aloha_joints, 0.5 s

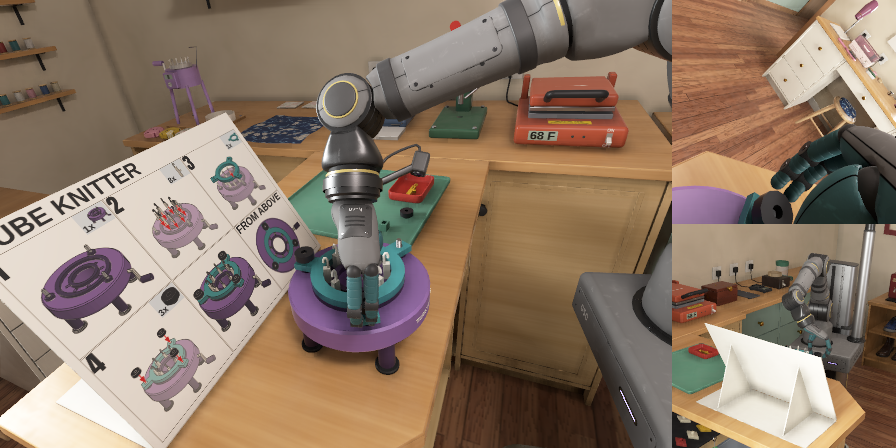R joints -6 24 -4 86 40 75 -104, 481 128 122, 0 -1 -100, -8 100 -1, 36, tips 12 15 104, 18 63 106, 3 64 105. Torso joints 539. Base. Camera 419 448 425, 23 -82 -52, -97 -20 -11
[-0.105, 0.424, -0.065, 1.496, 0.693, 1.314, -1.817, 0.45, 0.012, 0.015, 0.104, 0.018, 0.063, 0.106, 0.003, 0.064, 0.105, 0.539, 0.000, 0.000, 0.000]

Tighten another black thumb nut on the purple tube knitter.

[-0.104, 0.430, -0.063, 1.488, 0.689, 1.323, -1.822, 0.31, 0.012, 0.021, 0.104, 0.018, 0.058, 0.106, 0.003, 0.060, 0.105, 0.539, 0.000, 0.000, 0.000]
